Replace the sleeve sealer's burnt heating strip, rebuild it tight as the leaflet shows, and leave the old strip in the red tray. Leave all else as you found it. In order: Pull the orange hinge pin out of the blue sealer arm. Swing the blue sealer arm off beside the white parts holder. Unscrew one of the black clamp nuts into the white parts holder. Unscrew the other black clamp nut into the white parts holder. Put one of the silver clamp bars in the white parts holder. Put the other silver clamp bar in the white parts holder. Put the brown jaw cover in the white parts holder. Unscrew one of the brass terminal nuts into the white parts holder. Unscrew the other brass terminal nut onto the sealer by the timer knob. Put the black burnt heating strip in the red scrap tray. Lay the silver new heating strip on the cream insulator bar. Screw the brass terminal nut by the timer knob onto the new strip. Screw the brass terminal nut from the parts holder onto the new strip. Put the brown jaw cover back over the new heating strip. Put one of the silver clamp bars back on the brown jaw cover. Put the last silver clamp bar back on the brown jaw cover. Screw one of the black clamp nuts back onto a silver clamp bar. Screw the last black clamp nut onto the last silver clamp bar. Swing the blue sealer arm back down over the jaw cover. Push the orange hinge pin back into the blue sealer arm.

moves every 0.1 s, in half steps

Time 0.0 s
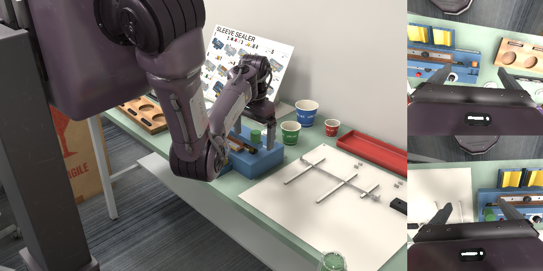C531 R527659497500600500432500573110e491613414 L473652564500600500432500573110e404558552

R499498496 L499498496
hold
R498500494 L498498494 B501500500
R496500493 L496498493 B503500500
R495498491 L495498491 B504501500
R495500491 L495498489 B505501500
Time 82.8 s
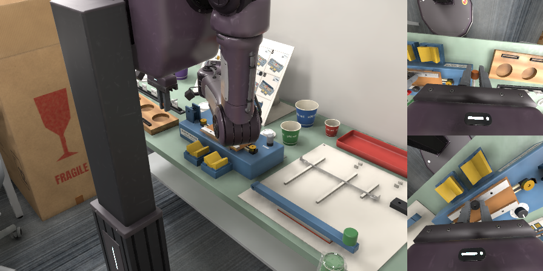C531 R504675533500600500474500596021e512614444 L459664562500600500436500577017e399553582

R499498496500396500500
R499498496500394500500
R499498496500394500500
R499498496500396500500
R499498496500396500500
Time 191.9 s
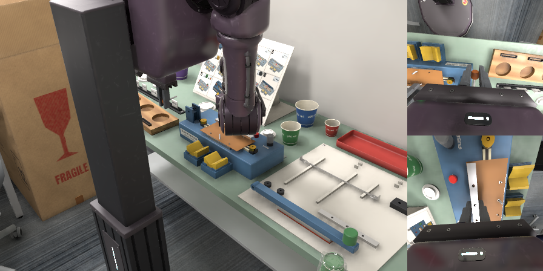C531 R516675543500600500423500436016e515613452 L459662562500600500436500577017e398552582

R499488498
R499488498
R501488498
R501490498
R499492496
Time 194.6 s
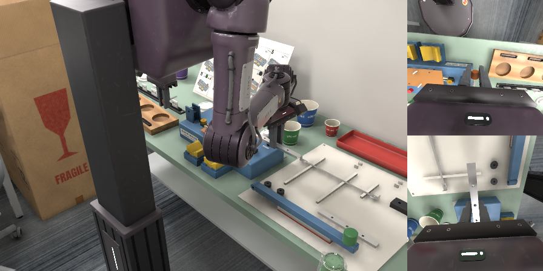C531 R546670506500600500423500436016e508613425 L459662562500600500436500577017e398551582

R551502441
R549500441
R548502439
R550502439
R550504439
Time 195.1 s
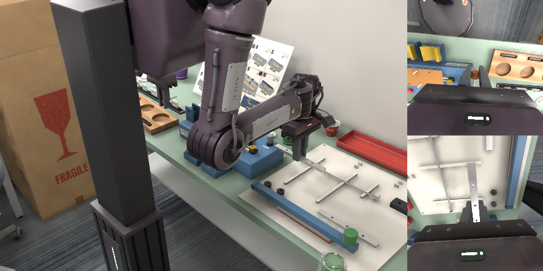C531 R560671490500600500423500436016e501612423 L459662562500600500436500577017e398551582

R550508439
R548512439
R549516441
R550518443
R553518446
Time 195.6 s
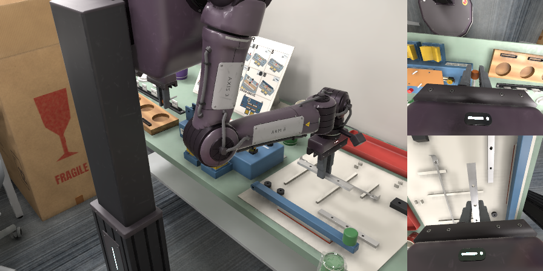C531 R574675474500600500423500436016e498612427 L459662562500600500436500577017e398551582

R555520446
R554518444
R553518442
R552518444
R549522448e530504508
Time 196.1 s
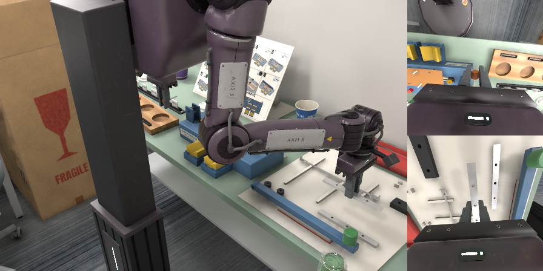C531 R589681459500600500423500436016e505614431 L459661562500600500436500577017e398551582

R536532460
R522538475
R510536486
R503530495
R499522496
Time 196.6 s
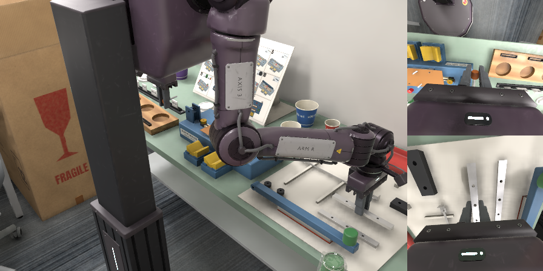C531 R594690455500600500423500436016e510614430 L459661562500600500436500577017e398551582

R497516497
R498508499
hold
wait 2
R499500498
R499502496
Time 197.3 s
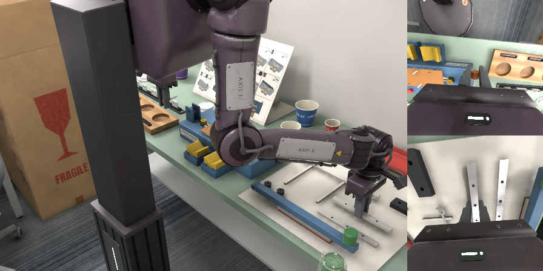C531 R593692455500600500423500436016e511614429 L459661562500600500436500577017e398551582

R499504496
R499504496
R499504498
R499504498
R499504498
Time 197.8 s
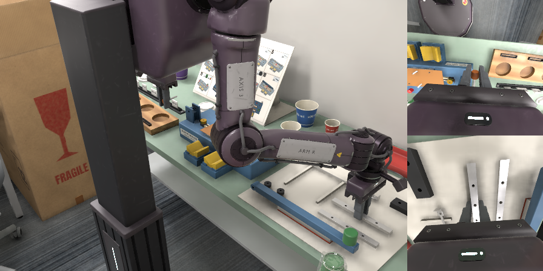C531 R593693455500600500423500436016e511614428 L459661562500600500436500577017e398551582

R499504498
R499504498
R499504498
R499504498
R499498498
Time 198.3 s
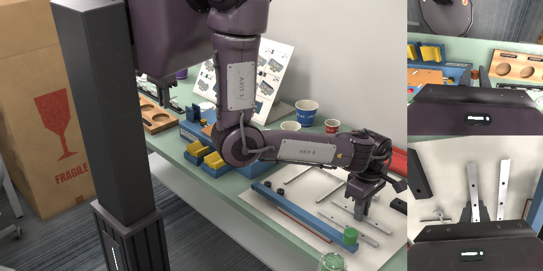C531 R593694454501600500423500436016e512614428 L459661562500600500436500577017e398551582

R499496498
hold
hold
hold
hold
R498498499500500500515
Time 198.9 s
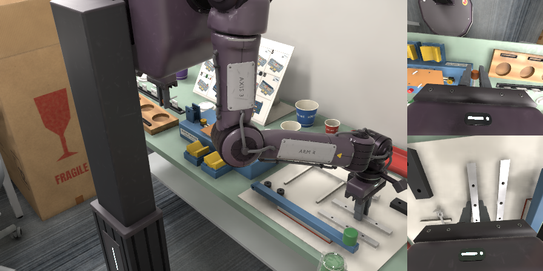C531 R593694454500600500423500436016e511614428 L459661562500600500436500577017e398551582

R498498499500500500510
R499498498
hold
hold
hold
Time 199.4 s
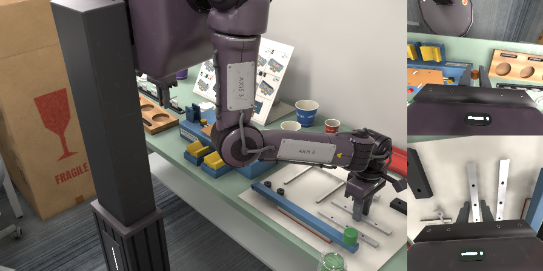C531 R593694454500600500423500436026e511614428 L459661562500600500436500577017e398551582

hold
hold
R499490498
R499480498
R496472501500504500500
R493468504500512500503
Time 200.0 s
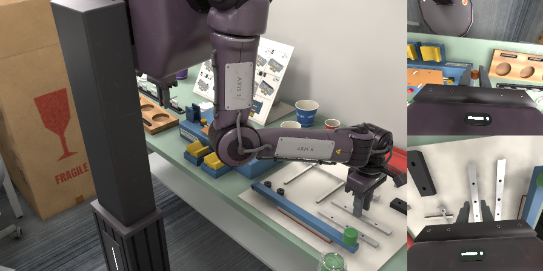C531 R593689455501600500422500438026e510614429 L459661562500600500436500577017e398551582

R481470514500528500500
R470472526500548500507
R459474536501564502500
R456474541500572500508
R453476544500574500500
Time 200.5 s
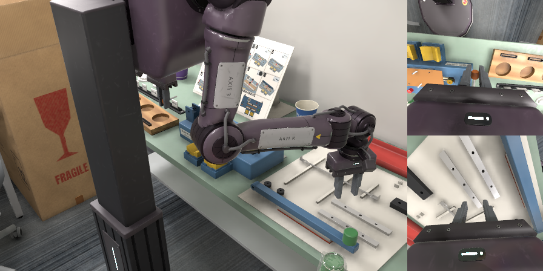C531 R585682463500600500402500480036e501613430 L459662562500600500436500577017e398551582

R452476542500576500505
R451476540500576500500
R451476540500576500507
R450478542500576500500
R450482542502576499509
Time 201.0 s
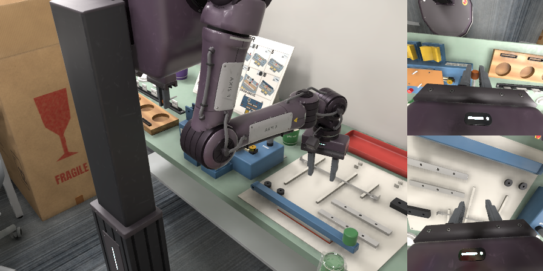C531 R570675476501600499418501557054e497611424 L459662562500600500436500577017e398551582

R450484540502576501500
R448486541501576502510
R448488541501576502500
R450486540500576500509
R450486542500576500500
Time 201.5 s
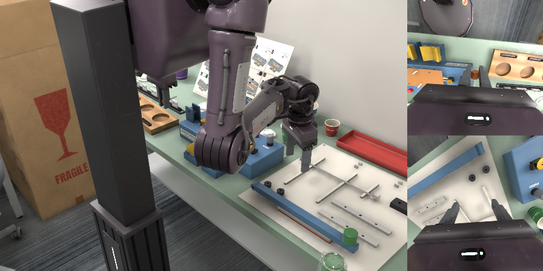C531 R557672487500600499470501595076e504611418 L459662562500600500436500577017e398551582

R450486542500576500509
R448486543501576502500
R446486543502574501506
R446490548502568499500
R446494550500558500500e551506543
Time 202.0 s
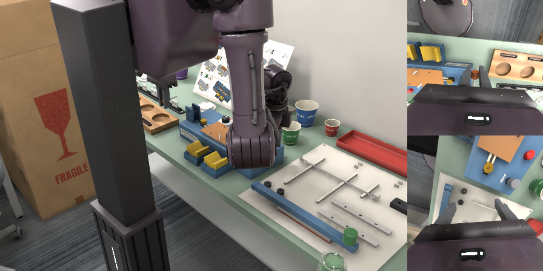C531 R542668500500600500539500592091e518613421 L459662562500600500436500577017e398552582

R449498553501546502500
R452500554501536502504
R450500557500532500500e502504554
R452500556500530500500
R458502548502526501500
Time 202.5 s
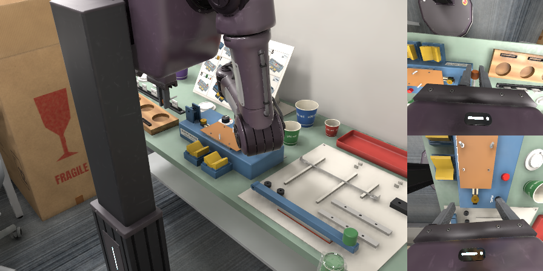C531 R527669517500600499571500570095e523614435 L459662562500600500436500577017e398551582

R466504540502520501500
R475510527500514500500
R482516516500506500504
R490518507
R494514502
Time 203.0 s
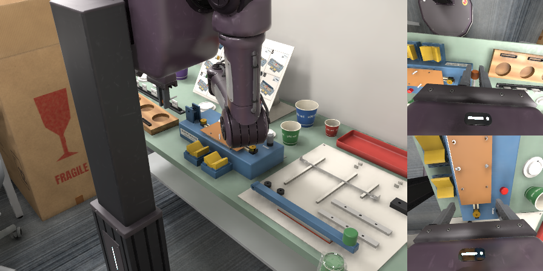C531 R522673523500600499577501564099e516614443 L459662562500600500436500577017e398552582

R498506499502500499500
R499500498502500499497
R501498498
hold
hold
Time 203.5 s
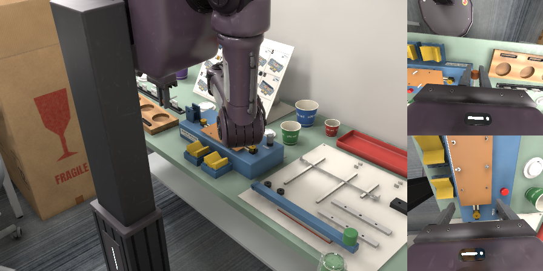C531 R522673523500600500577500564096e514614443 L459662562500600500436500577017e398552582

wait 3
R499502498
R499504498500500500503
R499506498
R501508498
R501510498
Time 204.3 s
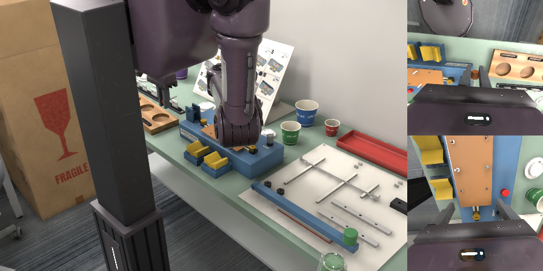C531 R522675523500600500577500564099e512614443 L459662562500600500436500577017e398552582

R499510498500500500494
R499510498e489500497
R501510498
R501510496
R499508498
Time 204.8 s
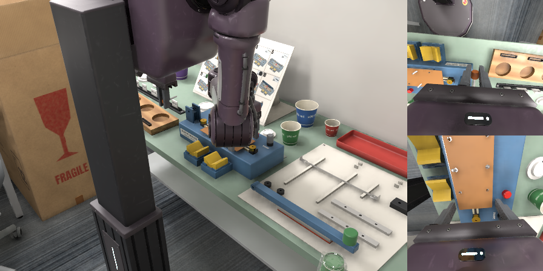C531 R522678523500600499577501564093e509614443 L459662562500600500436500577017e398552582

R499504498
R499502498
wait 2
R499500498500500500460
R499500498500500500460
R501498498500500500460
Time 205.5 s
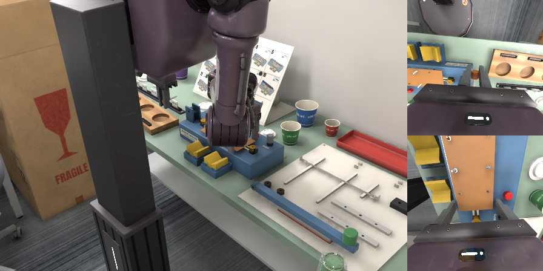C531 R522679524500600499577500564093e508614443 L459662562500600500436500577017e398552582

hold
hold
R499500498502500499490
R499500498502500499490
R499500496500502500490
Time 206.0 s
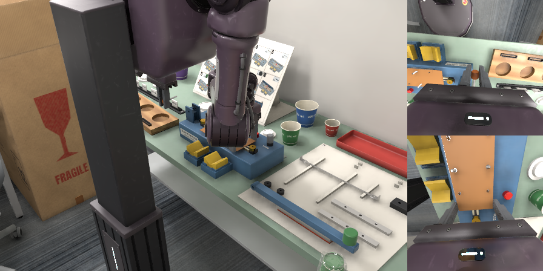C531 R522679524500600500577500564081e507614443 L459661562500600500436500577017e398552582

hold
R501500498500500500500
hold
hold
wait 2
R501498496
